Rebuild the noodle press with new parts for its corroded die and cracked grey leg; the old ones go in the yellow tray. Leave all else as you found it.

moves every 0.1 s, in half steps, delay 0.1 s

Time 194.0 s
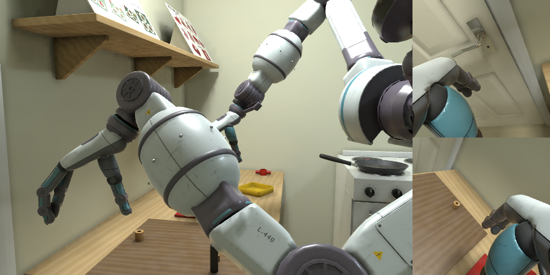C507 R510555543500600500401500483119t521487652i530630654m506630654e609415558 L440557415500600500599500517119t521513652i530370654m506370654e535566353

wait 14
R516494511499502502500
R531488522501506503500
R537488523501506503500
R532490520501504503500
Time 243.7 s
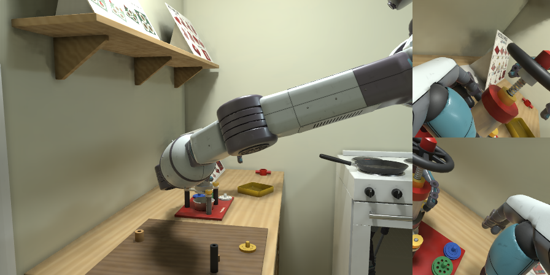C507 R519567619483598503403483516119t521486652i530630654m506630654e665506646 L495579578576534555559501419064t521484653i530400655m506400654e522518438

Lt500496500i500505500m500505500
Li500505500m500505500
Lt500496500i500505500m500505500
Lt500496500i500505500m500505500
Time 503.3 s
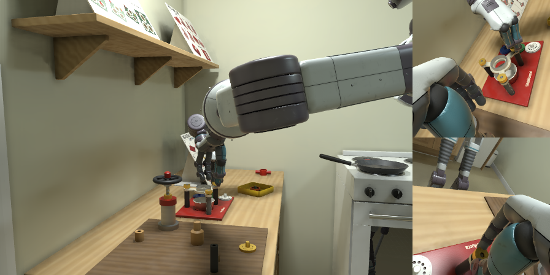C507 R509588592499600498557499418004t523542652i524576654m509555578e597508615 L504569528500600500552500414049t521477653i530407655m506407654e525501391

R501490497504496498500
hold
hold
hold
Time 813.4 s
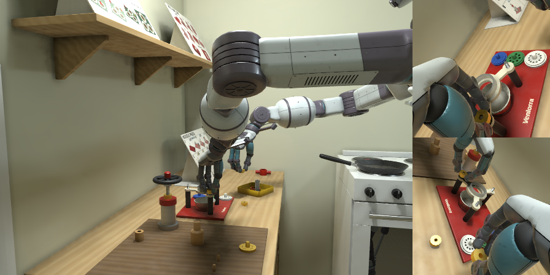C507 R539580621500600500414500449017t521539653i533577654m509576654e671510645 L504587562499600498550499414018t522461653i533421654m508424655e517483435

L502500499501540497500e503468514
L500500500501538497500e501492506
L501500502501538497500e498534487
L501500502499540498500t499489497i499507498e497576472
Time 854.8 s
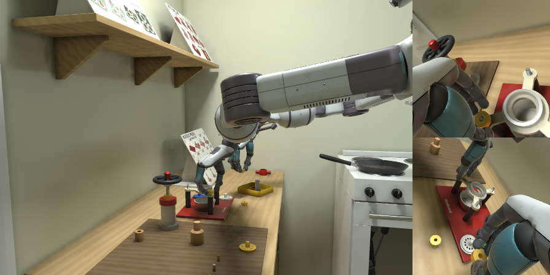C507 R539580621500600500414500449017t521539653i533577654m509576654e671510645 L503587562500600501583500556032t522468653i533416655m509416654e525505466

hold
L502500499498496501500
hold
hold
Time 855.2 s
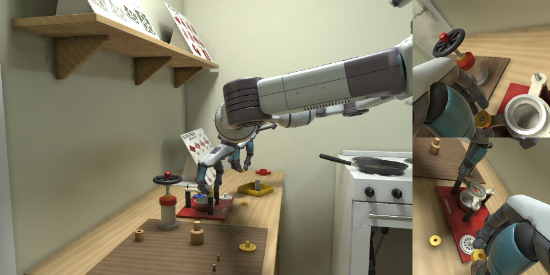C507 R539580621500600500414500449017t521539653i533577654m509576654e671510645 L504587562500600500579500562032t522468653i533416655m509416654e526506469

hold
Li500503500m500502500
Lt500496501i500506500m500505500
Li500506500
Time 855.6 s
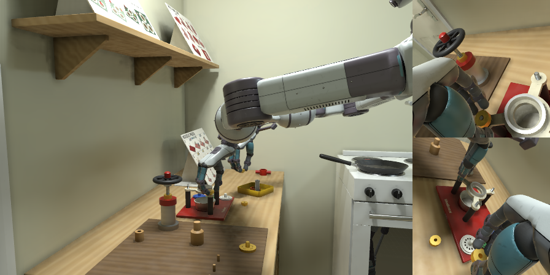C507 R539580621500600500414500449017t521539653i533577654m509576654e671510645 L504587562500600499579501561030t522468653i533417655m509417654e526506469

Lt500496500i500507499m500505500
Lt500495500i500502500m500505500
Lt499495500m500505500
L500500500500504500500t500499500i500502500m501500500
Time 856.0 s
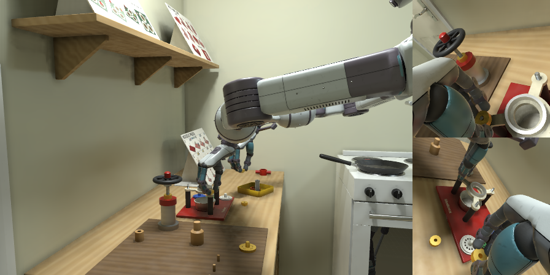C507 R539580621500600500414500449017t521539653i533577654m509576654e671510645 L504587562500600499579501561021t522463654i534421655m509423655e526506469

L500500500500522500500t500495498i500505498m500502498
L500500500500544500500t501491497i499507498m500504498
L502500499502564499500t501490497i499507498e479468446
L501498497502578499500m500505498e476460431
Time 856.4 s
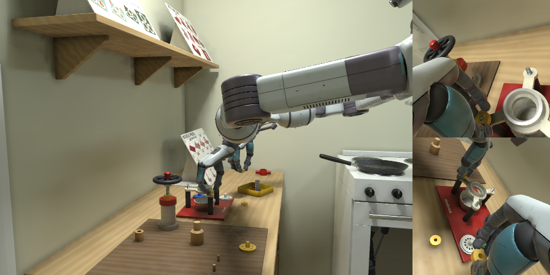C507 R539580621500600500414500449017t521539653i533577654m509576654e671510645 L504588562500600499593501536018t522462653i534423655m509424654e523502462

L499498498501586497500t501490497i499508498e476462422
L499498498501588497500t500488497m500505498e479468419
L502498499502588499500t500487496e482472417
L502498499504586498500e486472420
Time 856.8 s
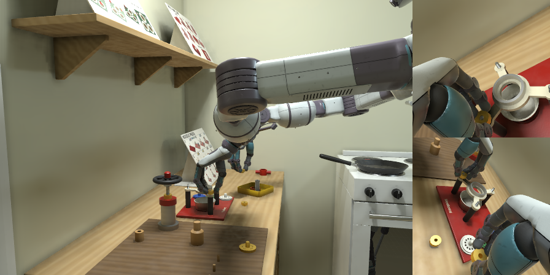C507 R539580621500600500414500449017t521539653i533577654m509576654e671510645 L504588562500600498598500482018t522462653i534423655m509424654e520496451

L499498498503586496500t500488497e490474427
L499498498503586496500e493470438
L499498498503584496500e495464455
L502498499503580496500e497446481
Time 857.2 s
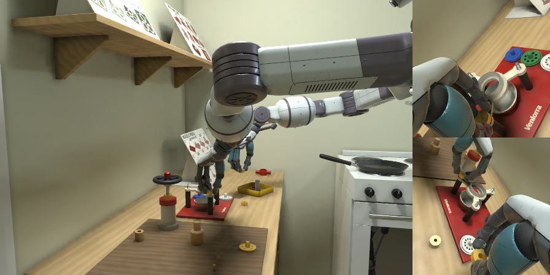C507 R539580621500600500414500449017t521539653i533577654m509576654e671510645 L504588562499600498568499427017t522461653i534423655m509424654e518490437

L502498499503568496500e499442503
L500498500501550497500e501452511
L500498500501540497500e500468513
L500498500501538497500e500486509
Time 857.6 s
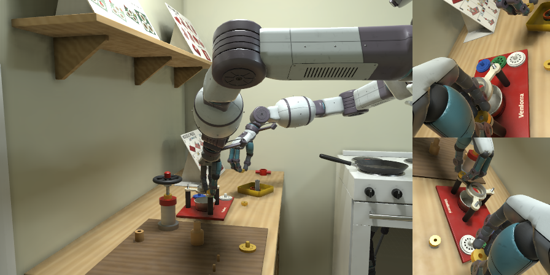C507 R539580621500600500414500449017t521539653i533577654m509576654e671510645 L503588562499600499529499404017t522461653i534423655m509423654e517480436

L501498502502540499500e499522494
L501498502500542500500e500566478
L500498500499542498500e502594472
L500498500501542497500e507598478
